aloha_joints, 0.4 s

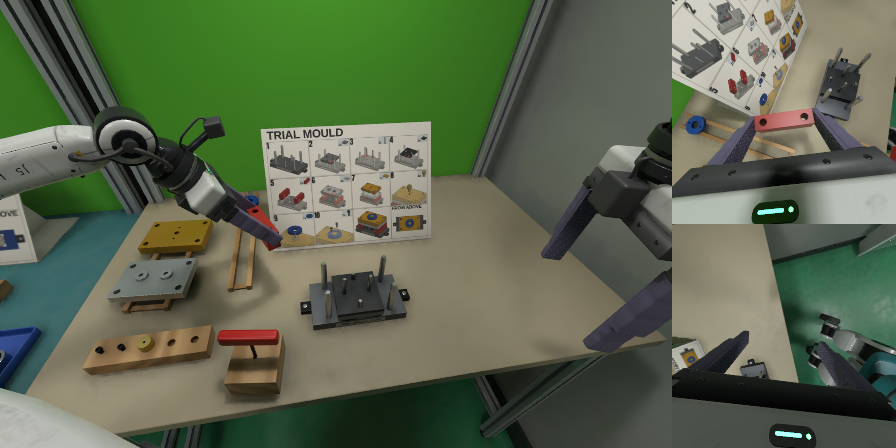R joints 111 38 -96 97 -72 95 -41, 461 -170 221, 0 0 -100, -99 -16 0, 128. L joints 83 85 -79 117 -88 60 -2, 485 327 157, 47 -31 -83, -55 -84 0, 100. Torso joints 379. Base. Camera 149 32 508, 71 29 -64, 38 -93 0
[1.446, 1.477, -1.380, 2.036, -1.538, 1.039, -0.026, 0.78, 1.941, 0.661, -1.670, 1.687, -1.265, 1.666, -0.709, 1.00, 0.379, 0.000, 0.000, 0.000]

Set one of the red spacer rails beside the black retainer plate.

[1.601, 1.336, -1.483, 2.112, -1.444, 1.072, -0.104, 0.70, 1.948, 0.661, -1.675, 1.687, -1.259, 1.664, -0.711, 1.00, 0.378, 0.000, 0.000, 0.000]
